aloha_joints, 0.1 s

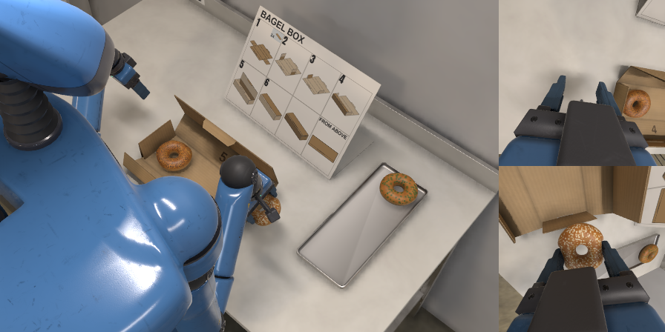R joints -26 0 128 -9 -110 -68, 431 -81 116, 33 0 -94, 94 -1 33, 73. L joints 36 13 109 17 -105 -30, 493 438 108, 38 -7 -92, -3 -100 6, 60. Torso joints 681. Base. Camera -171 -586 1356, 44 39 -81, 67 -74 0
[0.626, 0.224, 1.898, 0.290, -1.833, -0.531, 0.64, -0.449, -0.006, 2.234, -0.151, -1.922, -1.187, 0.78, 0.681, 0.000, 0.000, 0.000]

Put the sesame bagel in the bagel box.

[0.626, 0.223, 1.899, 0.291, -1.833, -0.531, 0.64, -0.552, 0.028, 2.192, -0.176, -1.933, -1.096, 0.77, 0.681, 0.000, 0.000, 0.000]
